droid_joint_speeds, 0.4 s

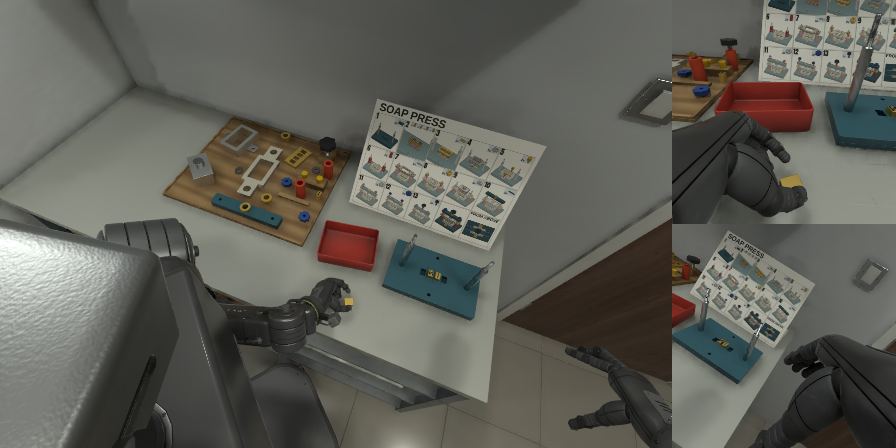R joints 62 54 -48 98 95 -68 -5, 542 -189 250, -10 26 -96, 72 68 12, 81, tips 13 -10 103, 18 89 104, 3 90 105, -11 90 102, -24 88 86. L joints -24 17 -33 135 -45 -77 115, 358 145 38, 60 -29 -74, -43 -90 0, 17, tips 13 -19 104, 13 -60 106, 5 -36 62, -8 -34 56, -18 -33 50. Torso joints 790. Base. Camera 187 -57 753, 29 47 -83, 88 -47 4

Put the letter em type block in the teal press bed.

[0.00, 0.00, 0.00, 0.00, 0.00, 0.00, 0.00, 0.00, 0.000, 0.000, 0.000, 0.000, 0.000, 0.000, 0.000, 0.000, 0.000, 0.000, 0.000, 0.000, 0.000, 0.000, 0.000, -0.02, 0.00, 0.02, -0.03, -0.02, 0.04, 0.02, 0.79, 0.000, 0.000, 0.000, 0.000, 0.000, 0.000, 0.000, 0.000, 0.000, 0.000, 0.000, 0.000, 0.000, 0.000, 0.000, -0.001, 0.000, 0.000, 0.000]
